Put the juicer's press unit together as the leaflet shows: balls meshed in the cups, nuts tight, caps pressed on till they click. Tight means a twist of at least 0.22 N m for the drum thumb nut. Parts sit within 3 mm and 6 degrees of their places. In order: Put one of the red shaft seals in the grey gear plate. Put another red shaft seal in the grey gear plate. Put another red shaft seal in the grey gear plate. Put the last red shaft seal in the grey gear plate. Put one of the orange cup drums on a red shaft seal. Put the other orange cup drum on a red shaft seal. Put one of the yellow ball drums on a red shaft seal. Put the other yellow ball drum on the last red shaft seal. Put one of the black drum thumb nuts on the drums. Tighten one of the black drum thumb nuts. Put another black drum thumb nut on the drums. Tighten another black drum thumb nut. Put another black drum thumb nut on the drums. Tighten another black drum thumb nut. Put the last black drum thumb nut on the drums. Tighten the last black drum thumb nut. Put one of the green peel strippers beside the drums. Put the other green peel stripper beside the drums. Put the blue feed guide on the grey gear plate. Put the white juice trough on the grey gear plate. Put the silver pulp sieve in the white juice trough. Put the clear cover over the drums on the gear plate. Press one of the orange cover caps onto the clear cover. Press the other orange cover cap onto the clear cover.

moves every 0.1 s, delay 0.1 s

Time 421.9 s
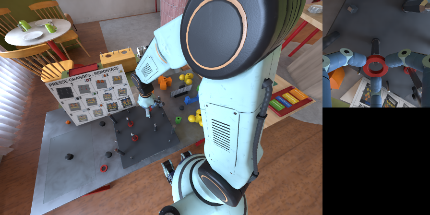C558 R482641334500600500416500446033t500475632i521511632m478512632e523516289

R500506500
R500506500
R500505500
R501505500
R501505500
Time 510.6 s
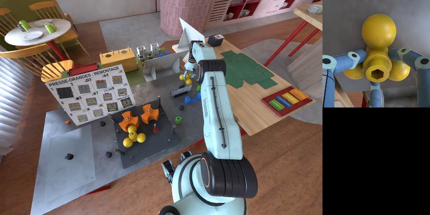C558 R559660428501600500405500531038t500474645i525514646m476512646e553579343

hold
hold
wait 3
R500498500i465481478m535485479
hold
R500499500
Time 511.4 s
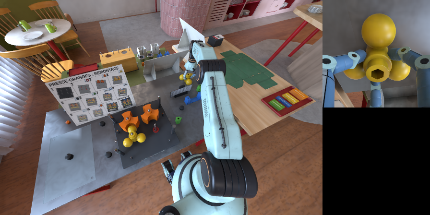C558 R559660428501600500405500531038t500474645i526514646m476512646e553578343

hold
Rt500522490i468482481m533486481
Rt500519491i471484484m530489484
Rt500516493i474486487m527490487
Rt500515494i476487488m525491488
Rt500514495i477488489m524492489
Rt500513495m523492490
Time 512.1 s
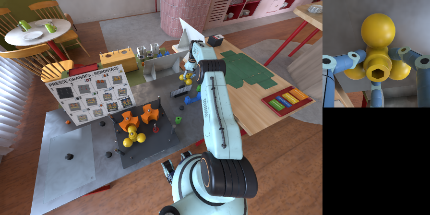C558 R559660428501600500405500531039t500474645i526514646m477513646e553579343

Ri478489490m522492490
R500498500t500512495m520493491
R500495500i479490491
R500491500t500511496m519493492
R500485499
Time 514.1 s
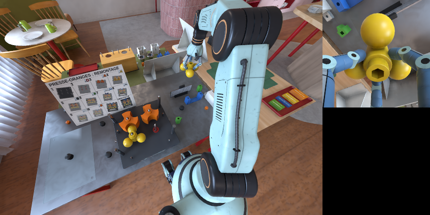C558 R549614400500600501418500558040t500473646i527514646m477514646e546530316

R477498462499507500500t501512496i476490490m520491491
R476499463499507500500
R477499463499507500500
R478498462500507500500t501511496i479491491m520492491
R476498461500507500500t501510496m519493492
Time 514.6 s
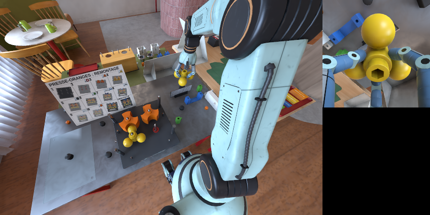C558 R536614379501600500427500568040t500473646i526515646m476513646e541518299

R475498461499507501500t501509496i481492492m518494492
R476498463499507501500t501509497m517494493
R477498464499507500500t501508497
R476498463499507500500t501510496i477490490m519493492
R476499462499506501500t501510496i478491490
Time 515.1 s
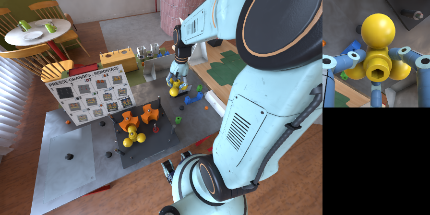C558 R523613359501600500437500578040t500473646i526515646m476514646e539511283

R476500461499507501500
R476500463500507500500t501510496i479491491
R476499463500507500500
R476498462499507501500t501510497i478491491
R476498462499507501500t501510496m520493491
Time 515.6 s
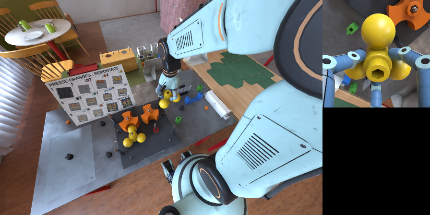C558 R509613338501600501448500585040t500473646i526514646m476514646e541507270

R475498463499506500500t501510496
R477500465499506500500t501510497i479492492m519493492
R479504467499506501500t501509497
R484510473499504501500
R489516480499502501500t501508497i480492492m518494493
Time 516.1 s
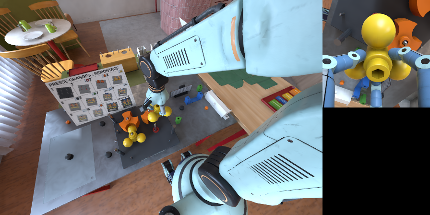C558 R497614318501600501459500591040t500474646i526515646m476513646e545505263

R493519487t501507497i481493493m517495493
R496518492t501507497i482493493
R498514496500501500500t501506498m516496494
R499510497t501507497i481492492m517495493
R500505498t501508497i478491491m519495493
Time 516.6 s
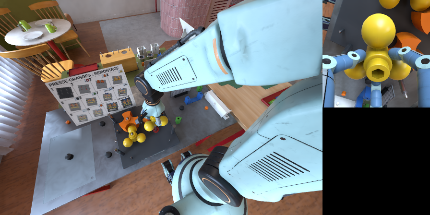C558 R493623311501600500461500592040t500473646i526515646m476514646e543506266

Rt501508497
Rt501509497i477490490m520494492
Rt501509497i479492492
Rt501508497i480492492m519494492
Rt501508497m519495492
Rt501507497i481492492
hold
R500500500
Rt501509497i477491490m520495492
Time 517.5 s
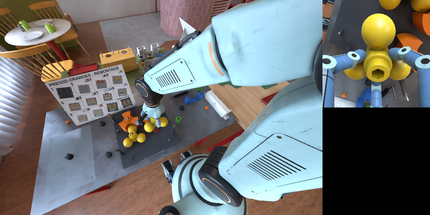C558 R493625311501600500461500592040t500473646i526514646m476514646e542506266

R500500500t501510497i474489488m521494491
Rt501510496i475490488m522493490
Rt501510497i478491491m522494491
Rt501509497i479492491m520494491
Rt501508497i480493492m520495492
R500500501500499500500t501507497m519495492
R500502501500498500500t501506498i481493493m518496493
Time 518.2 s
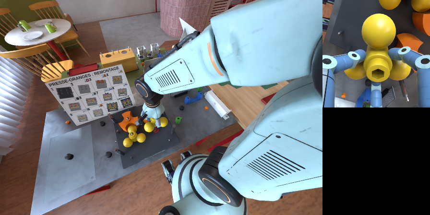C558 R493625311501600500461500592040t500474646i526514646m476514646e542506266

R500503500501498500500t501506498i482494493
R501503500t501507498i481493493
R501502500500499500500t501507498
R501502500t501506498i481494493
R500502500t501506498i482494493
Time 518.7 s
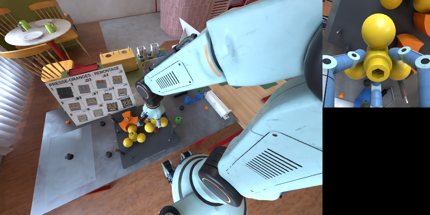C558 R493627311501600501459500591040t500473646i526515646m476514646e541506267

R500503500t501505498m517497494
R500503500t501505498i483495494m516497494
R500503500t501505498
R501503500t501505498
R501503500t501505498
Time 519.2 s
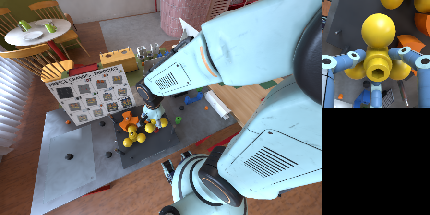C558 R493629311501600501459500591040t500473646i526515646m476514646e540507268

R500503500t501506498i482494493m517496494
R499502500t501507498i480493492m518496493
R499502500t501507498m518495493
R500503500t501507498i481494493
R500503500t501506498m518496493
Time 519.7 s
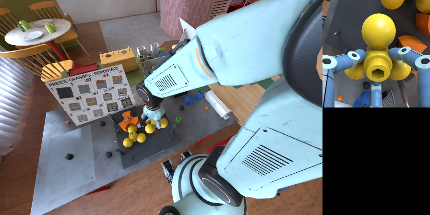C558 R493630311501600501459500591040t500473646i526515646m476514646e539507269

R500503500t501505498i482494494m517496494
R500503500t501504498i483495494m516497494
R499503500t501504498i484495494m515497494
R499503500t501504498i483495494
R500503500t501507498i477491490m519495493
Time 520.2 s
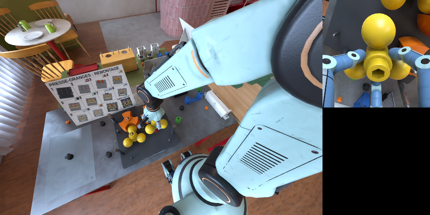C558 R493633311501600500459500591040t500473646i526515647m476514646e538507271

R501504500t501510497i474490488m521494491
R501505500t501511496i473489487m523493490
R501505500t501510496i477491490
R500505501t501509497i478492491m522494491
R500505501t501507497i479493491m521494491
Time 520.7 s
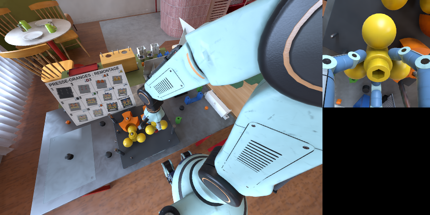C558 R493635311501600500459500591039t500474645i526515646m476514646e536508272

R500505500t501507498
R501506500501500500500t501507498i479493492m520495492
R501506500t501507497i479493491
R500505500t501507498
R500505500t501507498i479493492m519495492
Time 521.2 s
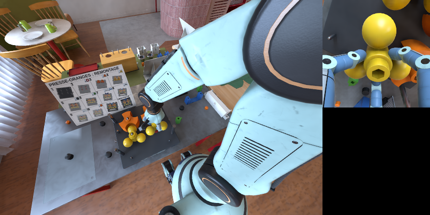C558 R493639311501600501458499591040t500474646i526515646m476514646e534509274

R500505500t501507498
R500505500t501506498
R501505500t501506498i480494493m519496493
R501505500t501505498i481494493m518496493
R500505500t501505498i482495493m517496493
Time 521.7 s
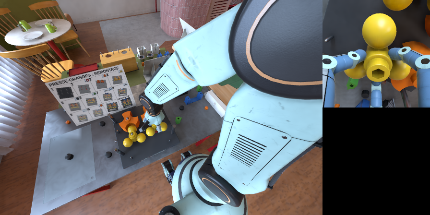C558 R493642311501600501459499591040t500474646i526515646m476514646e532509276

R500505500t501504498
R500505500m517496494
R500505501t501505498i480494492m518496493
R501505501t501508497i475491488m520495491
R500504501t501510496i473490487m522494490
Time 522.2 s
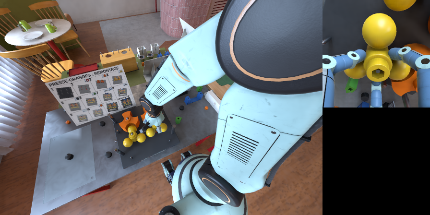C558 R493645311501600501458499591040t500473646i526515646m476514646e530511278

R500505500t501510496i476492489m523493490
R500504500t501511496i475491489
R500503500t501511496i473490488m525493489
Rt501511496
R500501500t501510497i475491489
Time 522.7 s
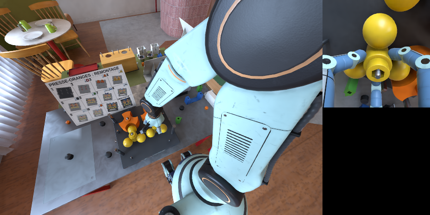C558 R493648311501600501458499591039t500474645i526515646m476513646e528512280

R500501500t501510496m524493489
R500501501t501509496
R500501501t501509497i476492490m523494490
R500502501t501508497i477492490
R500502500
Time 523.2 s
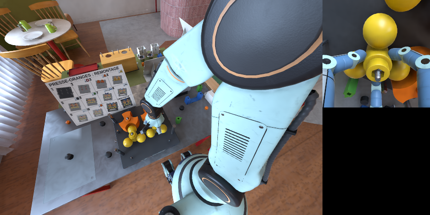C558 R493649311501600501458499591039t500474645i526515646m476513646e527512281

R500501500t501509497i476492490
R500502500t501509497
R500503500t501509497
R500499500t501508497
Rt501508497i477492490
Rt501508497
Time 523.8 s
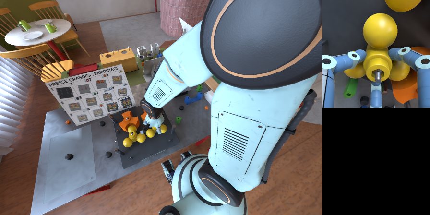C558 R493649311501600501459499591039t500474645i526515646m476513646e527512281

Rt501508497
Rt501508497m523495490
Rt501508497
R500501500t501507498i480492492m519495492
Rt500503499i491497497m508498497
Rt500499500i501500500m499500500
Rt500497500i502501500m498501500
Rt500495500i504502500m497502500
Rt500485500i511507500m488508500
Rt500487501i511507500m488508500
Ri507504500m491506500
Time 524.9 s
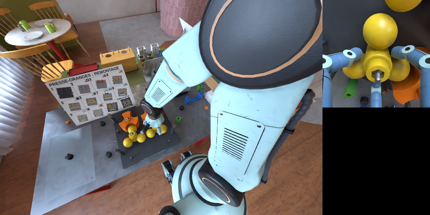C558 R493649311501600501459499591058t500463646i533519646m469518646e527512281

Ri502501500m497502500
Rt500499500
Rt500499500
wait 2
R500493500
R501486501
R500480501499499500500
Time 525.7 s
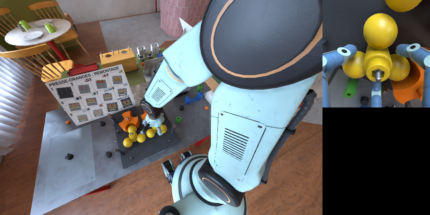C558 R493648311501600501459499591069t500457646i537521646m463522646e528512280

R499475502499498500500
R500468506500495500500
R501464509500492500500
R501466509499492500500
R500472508499493500500
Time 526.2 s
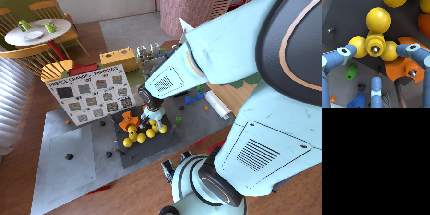C558 R493633313500600501452499588069t500457646i537521646m463522646e537507271

R499479507500494499500
R500485505500496499500
R500492503500498500500
hold
hold
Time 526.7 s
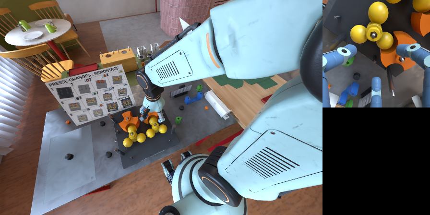C558 R493622316500600500444500583069t500457646i537521646m463522646e541506267

hold
Rt500498501i502501501m498501501
Rt500488503i510506503m490506503
Rt500478503i521513503m478512503
Rt500468500i528517500m473515500
Rt500473497i524514497m476514497
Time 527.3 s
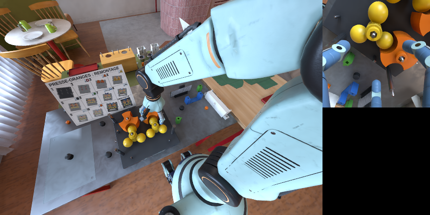C558 R493622316500600500444500583103t500441650i552530650m449530650e541506267

Rt500483497m485509497
Rt500492498
hold
Rt500499500
hold
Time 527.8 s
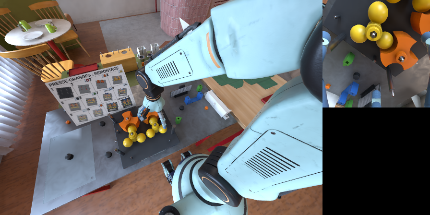C558 R493622316500600500444500583142t500417646i570541646m429541647e541506267

R503500502500498500500t500505501i497498501m503498501
R508500507500496500500t500511503i488493504m512493504
R514500513500494500500t500505500i495497500m504498500
R519501518500491500500t500502499m502499499
R524501522500488500500t500507498i495497498m505497498
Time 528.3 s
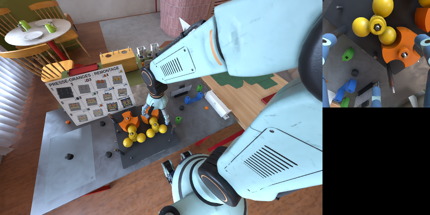C558 R498622321500600500438500578132t500425648i563536648m436537648e542506267

R528502526500486499500t500508499i498499499m507496499
R531502528500485499500t500509499i491495499m508495499
R533502529500484499500t500508500i491495500m508495500
R534501530501484500500t500507500i490494500m509495500
R533502530501484500500t500506500i490494500m510494500
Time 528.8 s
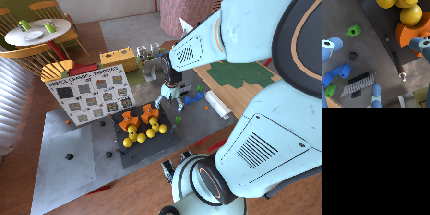C558 R514623335500600500418500558109t500437647i554531647m446531647e541507271

R532503529501484499500t500506500i490494500m509495500
R533503528500484499500t500506500i490494500m510494500
R533507527500484499500t500507500i490494500m510494500
R532514525501483499500t500508500i490494500m510494500
R526524520501485499500t500508500i490494500m511494500
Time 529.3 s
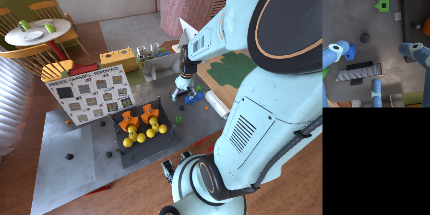C558 R532626350499600499405500531081t500446647i539523647m460523647e541510281

R518535513501488499500t500509500i496497500m505497500
R510543507501492499500t500512500i495497500m505497500
R505544503501495499500t500512500i496498500m504498500
R502541500t500503500i494497499m506497499
R501536499500499500500t500511497i482490494m518490494
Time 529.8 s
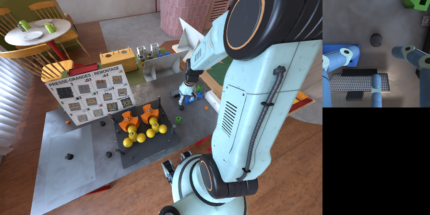C558 R540646356500600500401500514056t500462647i531517647m469518647e542517297

R500528499t500505499i495497498m505497498
R500521500t500514497i488493496m512493496
R499513500t500498502i509505503m491505503
hold
R500501499i510506503
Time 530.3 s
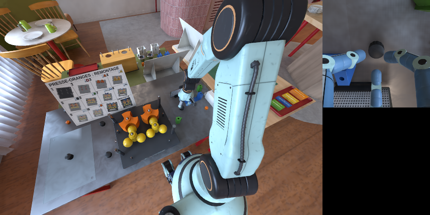C558 R540658355500600500401500513038t500470646i522513645m478513645e541523307

hold
Rt500499500
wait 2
R500502500
R500504500
R500506501
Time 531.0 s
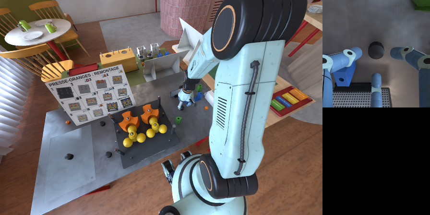C558 R540658355500600500401500513051t500466647i529517646m471517647e541523307

R500508501
R500510501
R500511501
R500512500
R500513500
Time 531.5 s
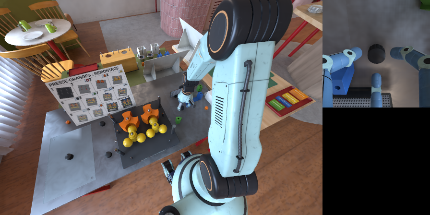C558 R540663356500600500401500513051t500466647i529517646m471517647e541526311

R500512500
R500509500
R500506500
R500504500
R500502500
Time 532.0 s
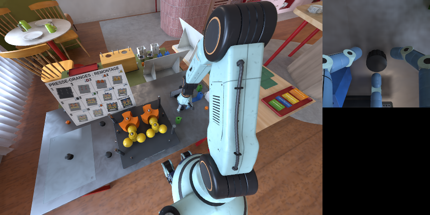C558 R540669356500600500401500513051t500466647i529517646m471517647e540530314

hold
hold
Rt500507500i495497500m505497500
Rt500504499i497498499m504498499
Rt500513496i485491495m516491494
Rt500505500i496498500m504497500
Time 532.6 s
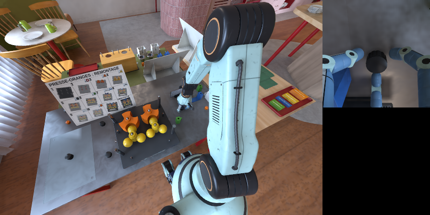C558 R540669356500600500401500513044t500470647i526515646m474515647e540530315

Ri498499501m502499501
Rt500501500i498499500m502499500
Rt500515494i481489491m519489491
Rt500525487i470482480m530483480
Rt500525487i470483480m530483480
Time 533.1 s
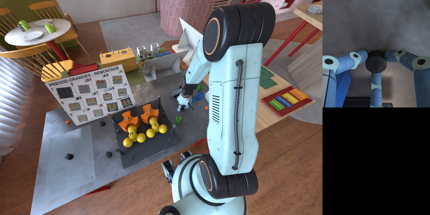C558 R540669356500600500401500513029t500477645i520511645m481511645e540530315

Rt500523488i472485482m527484482
Rt500520490i474486484m524485485
Rt500519491i475487486m523486486
Rt500518491i476488486m522487487
Rt500517492i477488487m521487487
